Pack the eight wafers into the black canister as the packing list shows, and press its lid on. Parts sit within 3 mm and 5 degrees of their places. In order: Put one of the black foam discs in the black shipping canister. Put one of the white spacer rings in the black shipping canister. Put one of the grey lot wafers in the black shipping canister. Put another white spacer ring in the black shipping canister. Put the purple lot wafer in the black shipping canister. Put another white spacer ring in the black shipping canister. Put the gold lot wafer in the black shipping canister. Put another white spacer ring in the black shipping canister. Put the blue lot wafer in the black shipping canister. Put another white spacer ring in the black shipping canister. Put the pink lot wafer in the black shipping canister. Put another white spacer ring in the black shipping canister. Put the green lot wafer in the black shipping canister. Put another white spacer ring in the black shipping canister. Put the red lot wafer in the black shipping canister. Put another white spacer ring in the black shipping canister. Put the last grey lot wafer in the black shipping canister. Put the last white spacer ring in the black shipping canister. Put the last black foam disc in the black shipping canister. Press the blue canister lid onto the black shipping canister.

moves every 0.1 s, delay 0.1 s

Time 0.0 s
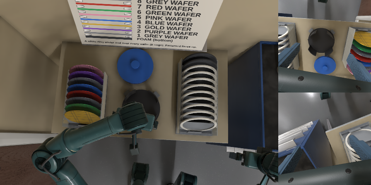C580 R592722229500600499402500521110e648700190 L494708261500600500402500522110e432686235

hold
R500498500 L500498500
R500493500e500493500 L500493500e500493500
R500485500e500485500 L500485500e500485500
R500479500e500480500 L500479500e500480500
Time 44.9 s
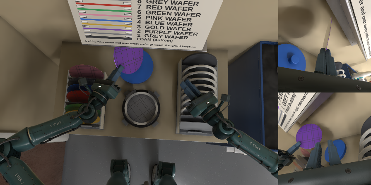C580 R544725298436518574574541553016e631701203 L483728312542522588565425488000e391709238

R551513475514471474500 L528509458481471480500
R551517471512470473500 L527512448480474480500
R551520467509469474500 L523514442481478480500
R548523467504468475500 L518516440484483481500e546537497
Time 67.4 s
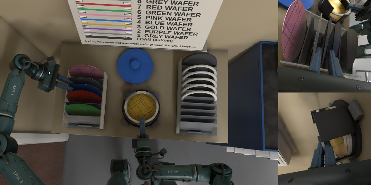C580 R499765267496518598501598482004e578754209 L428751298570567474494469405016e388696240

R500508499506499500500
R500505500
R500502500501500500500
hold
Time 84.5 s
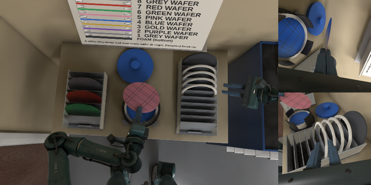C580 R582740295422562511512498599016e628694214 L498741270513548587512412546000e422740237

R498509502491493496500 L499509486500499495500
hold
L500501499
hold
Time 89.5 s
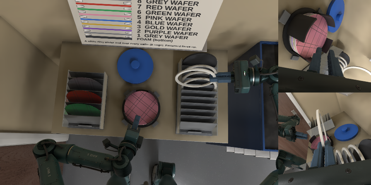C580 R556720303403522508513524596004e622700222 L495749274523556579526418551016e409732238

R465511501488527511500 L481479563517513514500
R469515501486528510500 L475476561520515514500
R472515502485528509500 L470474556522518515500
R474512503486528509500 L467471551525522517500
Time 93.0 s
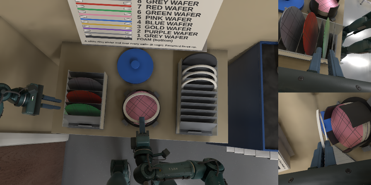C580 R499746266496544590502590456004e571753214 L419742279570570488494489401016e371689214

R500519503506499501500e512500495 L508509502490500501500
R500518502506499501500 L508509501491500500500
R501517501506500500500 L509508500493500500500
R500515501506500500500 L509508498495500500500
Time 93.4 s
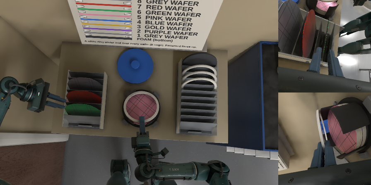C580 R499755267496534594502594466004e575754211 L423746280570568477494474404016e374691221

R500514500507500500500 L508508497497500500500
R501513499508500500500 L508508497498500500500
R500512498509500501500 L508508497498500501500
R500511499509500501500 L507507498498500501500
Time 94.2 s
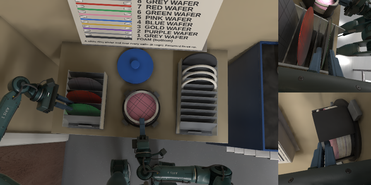C580 R499764267495515599501599485004e578754208 L428751279569567474494469405016e375692223

hold
hold
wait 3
L499500500
hold
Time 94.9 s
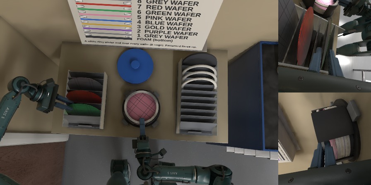C580 R499764267495514599501599486004e578754208 L427751279569567474494469405016e375692223

hold
hold
R500500500500500500514 L500500500500500500484
R500500500500500500512
hold
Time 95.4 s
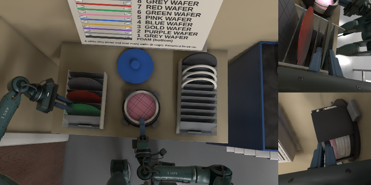C580 R499764267495514599501599486014e578754208 L427751279569567474494469405007e375692223

hold
R500500498496500500500 L499495500501499498500
R501500495490501499500 L499487501502499496500
R501500491487501499500 L498479501503499494500
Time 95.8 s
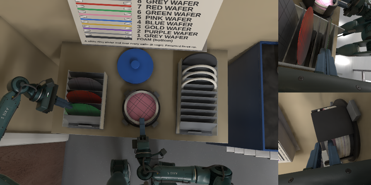C580 R499764266495519598501598481016e577755207 L427749278571566475495470405000e375692221

R500500486485500500500e498501498 L498471503503498493500
R500498486483500500500 L499465506502498492500
R500494489481500499500 L502457509502498490500
R500488494481498498500 L512453510502497487500e499492500
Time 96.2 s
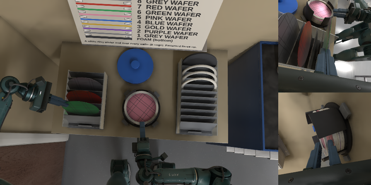C580 R499763260496546589502589454016e575755206 L427733281580557480494475403000e373689219

R500480498485495499500 L528454509502496485500
R502471506492491499500 L542464513501492484500
R507461516499486497500 L550480521497485484500
R515461530507484492500 L550497529493477486500
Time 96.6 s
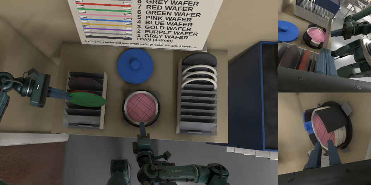C580 R500753261488558580510581443016e576752213 L441718286591540490499477403000e374689220

R523468545515483485500 L546508534490471488500
R530477553520483481500 L539514534488467489500
R534483555522483479500 L533517531488465489500
R537486552523482478500 L530515527488464490500
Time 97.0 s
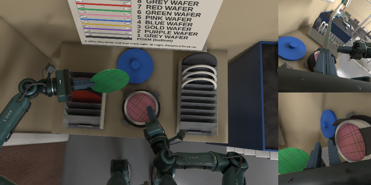C580 R513739284477540589546585474016e597737222 L461722302592523532539458418000e375693221

R540488547524479477500 L528513523487465490500
R542490539523477476500 L527512518487466490500
R542491530521476476500 L526511513486467490500e515522518
R543492522520474476500 L527510506485468490500e521529522
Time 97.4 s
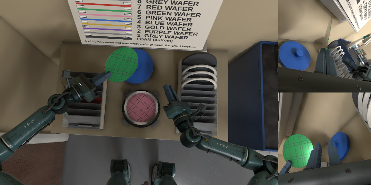C580 R530734302457520588574563521016e619717215 L474727310568521570564437456000e379700226

R545493514518473475500 L528511498485469489500e528533526
R546495506515473474500 L527510489485470488500
R547497500512472474500 L527508479484470486500
R547500496510472473500 L527509468483471484500
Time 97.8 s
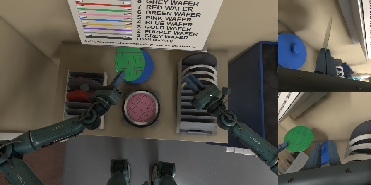C580 R551732306432523569573523564016e630701207 L486731306536531588560420504000e394715238

R548503493508472473500 L527509457484473483500
R547506492505471473500 L524510449485476483500
R544509491501470474500 L518511446487481483500
R538513493496470476500 L512514446491485483500
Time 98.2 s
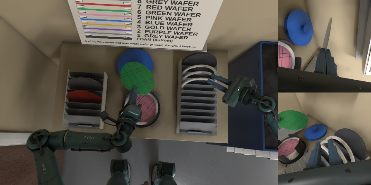C580 R572734303422548539540491591016e630694208 L496735284514545588531414540000e417733241

R528516497490473480500 L506517453495490484500
R516516500487479486500 L502517464498494487500
R505513502487486492500 L499514475499497491500e497511484
R499509501490493496500 L499508485500499495500
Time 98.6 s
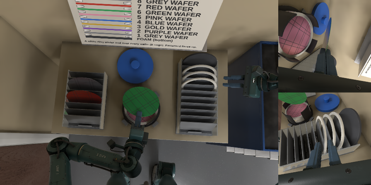C580 R581740303427568505508502600016e622693224 L497742268513547587509412546000e421743233

R497505501 L500503494
hold
R499501500500500500500
hold
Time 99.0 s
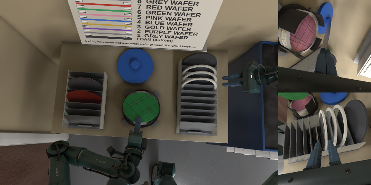C580 R581741303428569501506505600016e620693227 L497743266514547587507412546000e421743232

R498501500499500500500 L500505501501501500500
R497503501496500500500 L501512501503501500500
R495505502493500501500 L500518501505500499500
R493507504490500501500 L500520502506500499500
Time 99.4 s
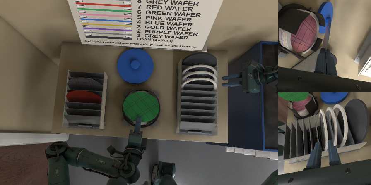C580 R580742303428569498506510599016e618694230 L497746266515544589508410543000e418744230

R492509504489500500500 L500521502506500499500
R491510503490500500500 L500521502507500499500
R491510501492500501500 L500518501507500499500
R492509499495500500500 L501515500508500498500
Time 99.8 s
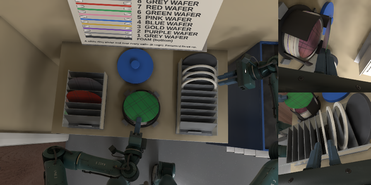C580 R576746304427567486506526596016e610696237 L497756267515533593506406533000e415745226

R491509498497500500500 L501514499509500498500
R490508498498500500500 L500513498509500499500e499502497
R491508499498500500500 L500512498508500499500
R492508499498500500500 L500509500507500499500
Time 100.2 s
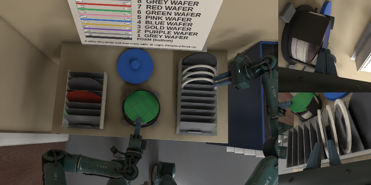C580 R572750303427566484506530595016e609698238 L497762267516520597503402520000e415746224

R494506498 L500506500505500499500
L500503500
hold
hold
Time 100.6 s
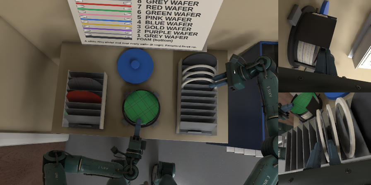C580 R570752303427566483506531595016e609699238 L497764266516515598502401515000e415747223

hold
R500500500500500500484 L500499500500500500516
hold
hold
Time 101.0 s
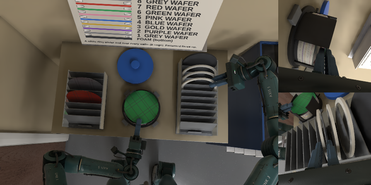C580 R570752303427566483506531595005e609699238 L497763266516516597502401515013e415747223

hold
hold
hold
R501496500501500502500 L500500498497500501500
R502489500502501506500 L499500494491500502500
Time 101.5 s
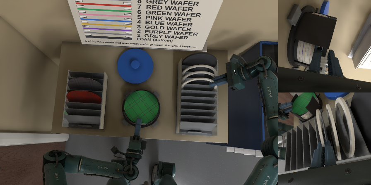C580 R571750303425565484505530595004e609699238 L497764266516519597504402519016e415747223

R503481501503503509500 L498500490486500502500
R503476502504503509500 L498500486483500502500
R503471504503503510500 L498497487481501503500
R502464507503503512500 L499491493479502504500e503496509
